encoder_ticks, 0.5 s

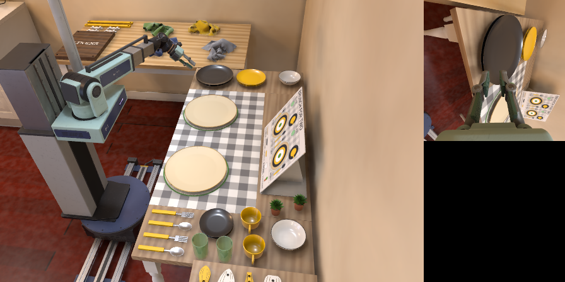R joints -70 84 75 86 -48 -72 -8, 426 579 90, 75 -1 -67, 67 -1 75, 20. Torso joints 599. Camera 855 -1214 1181, -13 72 -68, 99 14 -4
1246,3001,75,86,1503,1231,1957,20,599

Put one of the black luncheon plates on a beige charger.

1262,2959,80,91,1492,1272,1980,20,599
